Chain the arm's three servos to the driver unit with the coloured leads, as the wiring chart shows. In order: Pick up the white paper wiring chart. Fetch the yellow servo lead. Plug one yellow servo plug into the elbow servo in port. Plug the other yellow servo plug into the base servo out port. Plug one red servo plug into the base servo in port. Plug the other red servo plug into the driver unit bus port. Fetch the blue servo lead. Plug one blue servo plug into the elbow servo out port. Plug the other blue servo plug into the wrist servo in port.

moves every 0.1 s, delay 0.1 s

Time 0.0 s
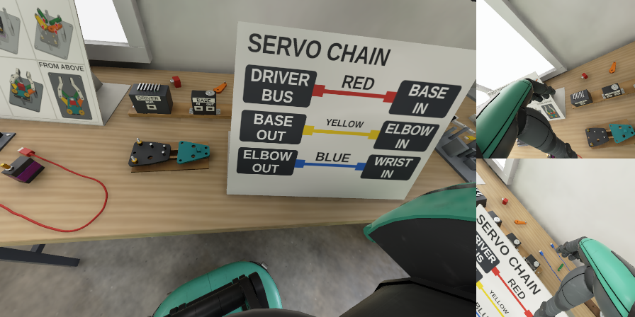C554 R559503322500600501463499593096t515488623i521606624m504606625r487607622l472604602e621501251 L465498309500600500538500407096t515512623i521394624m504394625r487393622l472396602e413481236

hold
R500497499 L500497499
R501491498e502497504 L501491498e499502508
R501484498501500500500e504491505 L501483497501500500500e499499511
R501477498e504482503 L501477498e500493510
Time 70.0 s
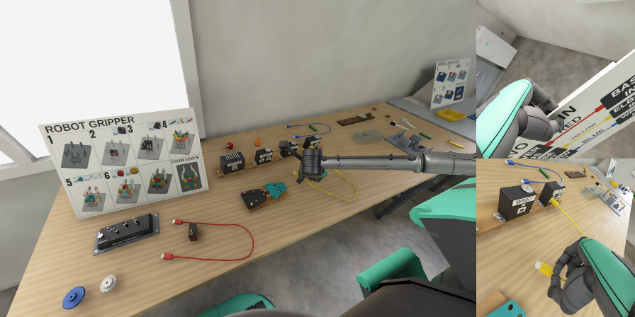C544 R563626353493599512578498562000t517539606i519552608m507545563r490542556l478542551e611542292 L351540183516599499599484493000t514462624i519449625m504448624r487450622l473446609e424534137

R480498501503518501500
R479498501503518501500
R480498501503518501500e476504523
R483498501502515501500e481501518
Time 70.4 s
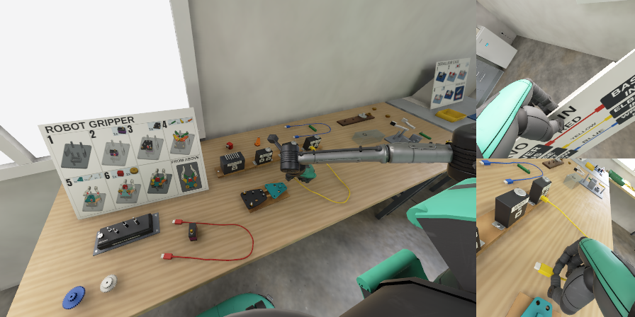C544 R555625353496598518592497540000t517539606i519552608m507545563r490543556l478542551e602545302 L351540183516599499599484493000t514462624i519449625m504448624r487450622l473446609e423534138

R487498501501511501500
R493499500
hold
hold
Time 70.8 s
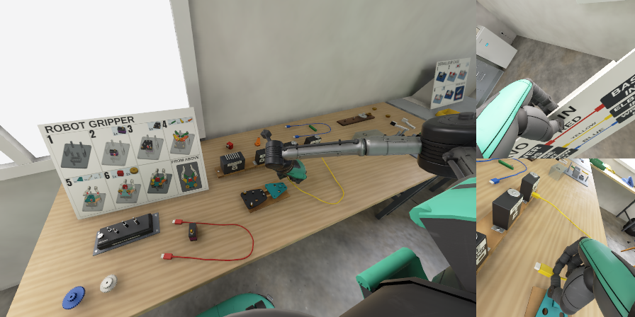C544 R550624353497598520596497527000t517539606i519552608m507545563r490543556l478542551e598545306 L351540183516599499599484493000t514462624i519449625m504448624r487450622l473446609e424534137

hold
R498501505500500497500
R495502509500500494500
R491502512499499491500
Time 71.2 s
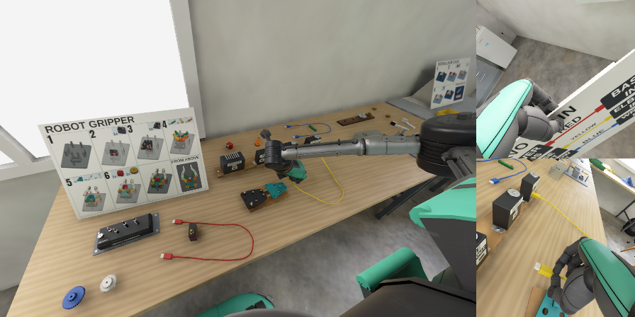C544 R550624355500598520596495527000t517539606i519552608m507545563r490543556l478542551e595546308 L351540183516599499599484493000t514462624i519449625m504448624r487450622l473446609e423534138

R490502513499498489500
R490503514499498488500
R490503514499499489500
R490505517499499491500
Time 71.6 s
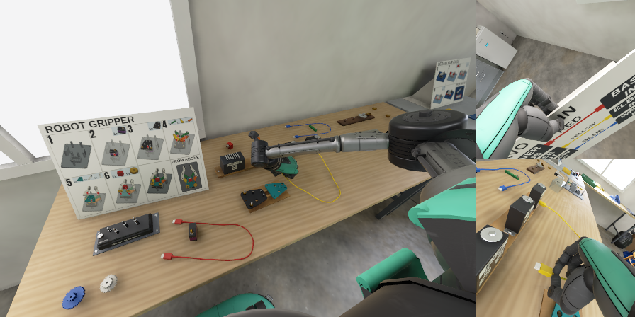C544 R547625359512598518594483529000t517539606i519552608m507545563r490543556l478542551e587548312 L351540183516599499599484493000t514462624i519449625m504448624r487450622l473446609e423534137

R490506519499499494500
R492506517e480502507
R494503514 Lm500503499
R497501508501500500500
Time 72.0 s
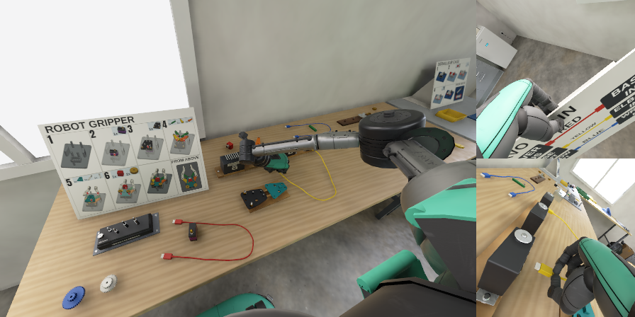C544 R543628367521596517592474530000t517539606i519552608m507545563r490543556l478542551e575550317 L351540183516599499599484493000t514462624i519449625m504448624r487450622l473446609e424534137

hold
hold
hold
hold
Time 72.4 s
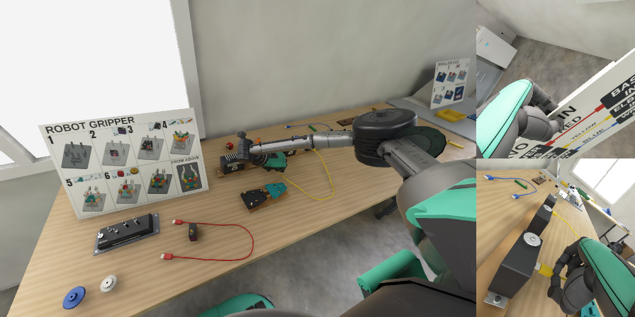C544 R542628368521596517592474530000t517539606i519552608m507545563r490543556l478542551e575550317 L351540183516599499599484493000t514462624i519449625m504449624r487450622l473446609e423534138

hold
R500500501500500499500
R499499503500500498500
R498499504500500498500
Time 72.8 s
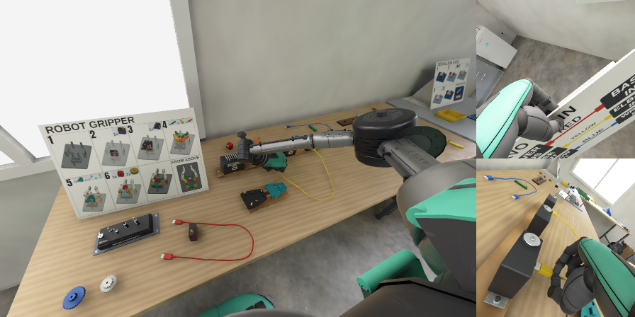C544 R542628369522596518592473530000t517539606i519552608m507545563r490543556l478542551e574550317 L351540183516599499599484493000t514462624i519449625m504449624r487450622l473446609e423534138

R498499505500500498500
R498500505
R498500504
R499500504
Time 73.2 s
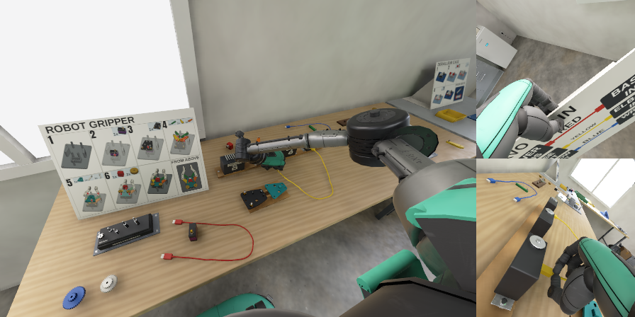C544 R541628370524595517591471530000t517539606i519552608m507545563r490543556l478542551e571551318 L351540183516599499599484493000t514462624i519449625m504449624r487450622l473446609e424534138

R498500504
hold
hold
hold
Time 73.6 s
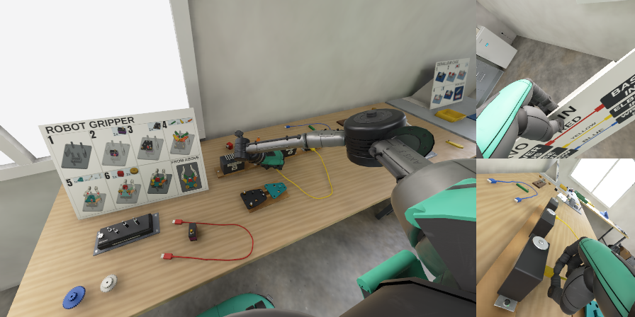C544 R541628371525595517591471530000t517539606i519552608m507545563r490543556l478542551e571551318 L351540183516599499599484493000t514462624i519449625m504449624r487450622l473446609e423535138

R498499504t502511494i502489493m500500501r500500501
R497499505t503517489i504484488l500500501
R496499506t503518488i504483487
R496499506r500500499l501500500
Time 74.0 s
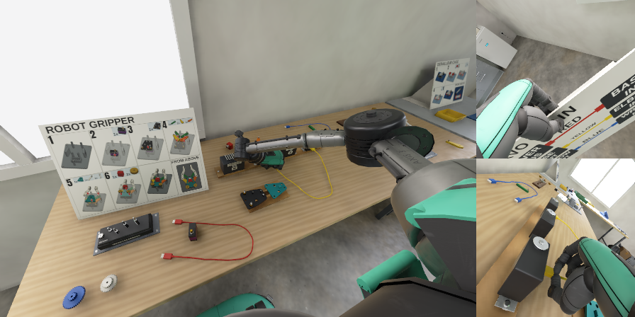C544 R541628372525595517591471530000t517540606i519551608m507545564r490543557l478542552e570551318 L351540183516599499599484493000t514462624i519449625m504449624r487450622l473446609e423535138

R496499507t504517489i504483488m500500499l500500499
hold
R495499507
Rt504517488i504483487
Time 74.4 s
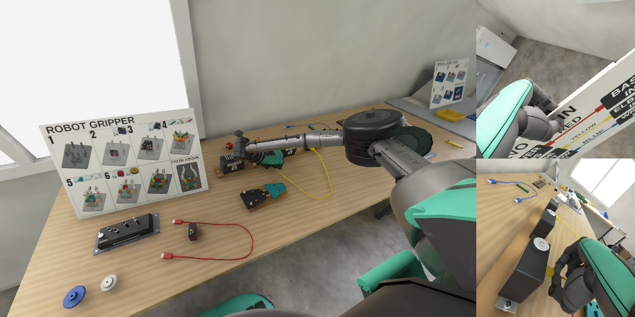C544 R540628372525595517591471530000t516541606i519551608m507545563r490543556l478542551e570551319 L351540183515599499599485493000t514462624i519449625m504449624r487450622l473446609e423535138

R495499508
hold
R494499508
hold
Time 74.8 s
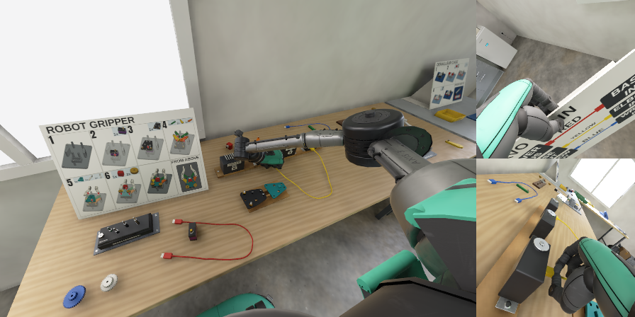C544 R540628372525595517591471530000t516541606i519551608m507545563r490543556l478542551e570551319 L351540183515599499599485493000t514462624i519449625m504449624r487450622l473446609e423535138

hold
hold
R499501501500500500500t503515490i503484489
R499500499t503513491i503486490
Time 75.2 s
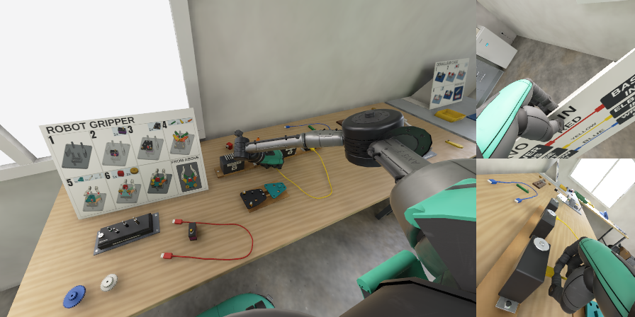C544 R540628372525595517591471530000t516541606i519551608m507545563r490543556l478542551e570551319 L351540183515599499599485493000t514462624i519449625m504449624r487450622l473446609e423535138

R501500496t503512492i503487491
R502500494500500500500t502511493i502488492
R503500494i502489493
Rt502507496i502493495m500500499
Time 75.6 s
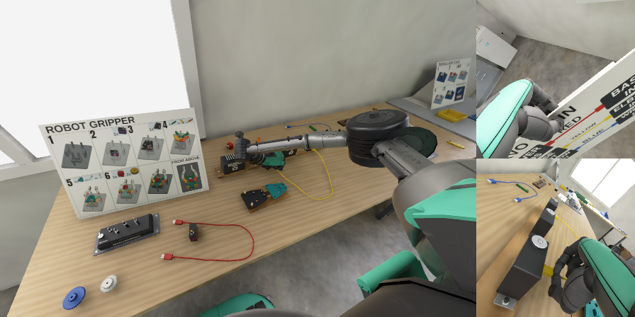C544 R541628369525595518591471530000t517540606i520551608m507545563r490543556l478542551e573551317 L351540183516599499598484493000t514462624i519449625m504449624r487450622l473446609e424534137

Rt501504498i501495497
Rm500500501
hold
Rr500500501
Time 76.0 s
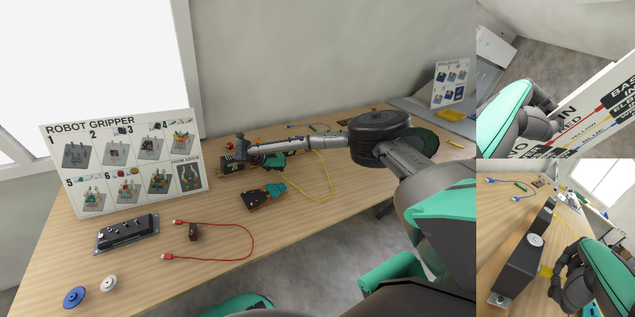C544 R542628369525595518591471530000t517539607i520551608m507545563r490543556l478542551e573551317 L351540183516599499599484493000t514462624i519449625m504449624r487450622l473446609e423534138

R500499501499501501500
R500499501499502502500l501500501
R499499502498504503500
R499499503497506504500
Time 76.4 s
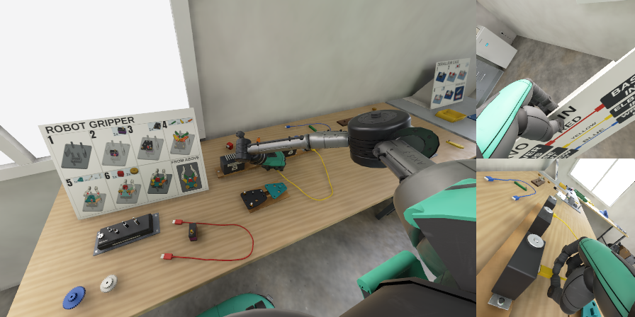C544 R542628369523596516592473529000t517538607i520551608m507545563r490543557l478542551e572551317 L351540183516599499599484493000t514462624i519449625m504449624r487450622l473446609e423534138

R499498504498505503500
R499499505499503502500
R498500505
R498500505
